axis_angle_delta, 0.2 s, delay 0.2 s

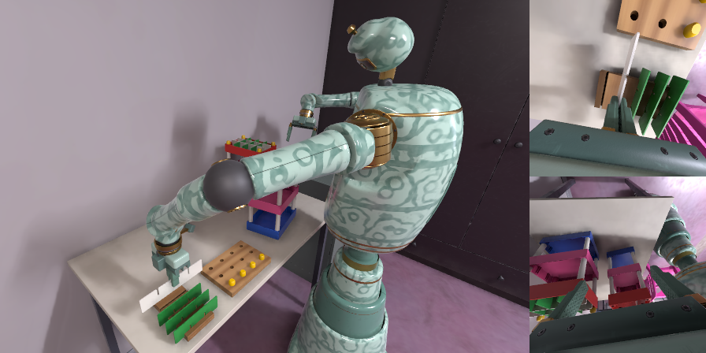R 398 -371 303, -1 50 -87, -100 -2 0, 110. L 464 445 82, 1 0 -100, -98 20 -1, 2. Base. Camera 4 827 679, 39 -82 -42, -89 -45 4

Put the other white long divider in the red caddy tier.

right position: 0.0 0.0 0.0
left position: 0.6 -5.5 7.6; rotation: -0.16 0.14 0.98 1.8; gripper: 0.0
base: 0.0 0.0 0.0
